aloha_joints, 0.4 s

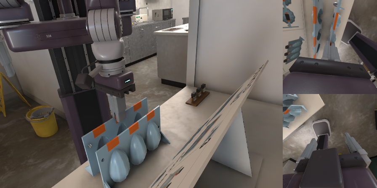R joints 12 8 25 124 0 23 -12, 331 -249 285, 0 0 -100, 0 -100 0, 94. L joints -27 48 21 94 -1 17 140, 413 10 136, 1 0 -100, -93 -37 -1, 3. Torso joints 931. Base. Camera 801 -109 388, -81 40 -44, 47 88 -7
[-0.472, 0.832, 0.364, 1.637, -0.022, 0.305, 2.440, 0.04, 0.215, 0.140, 0.440, 2.160, 0.001, 0.402, -0.216, 1.00, 0.931, 0.000, 0.000, 0.000]

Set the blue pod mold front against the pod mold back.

[-0.468, 0.830, 0.365, 1.639, -0.022, 0.303, 2.436, 0.00, 0.215, 0.140, 0.440, 2.160, 0.001, 0.402, -0.216, 1.00, 0.931, 0.000, 0.000, 0.000]
